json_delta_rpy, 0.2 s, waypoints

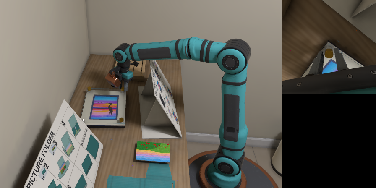R 663 242 54, 1 0 -100, -99 -17 0, 29. Base. Camera -342 1015 1001, 59 -53 -61, -65 -76 4

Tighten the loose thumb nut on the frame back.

{"arm": {"position": {"x": 0.1, "y": -0.5, "z": -0.4}, "rotation": {"roll": 0.0, "pitch": 0.1, "yaw": 35.9}}, "base": {"forward": 0.1, "left": -0.1, "turn_left": 0.0}}
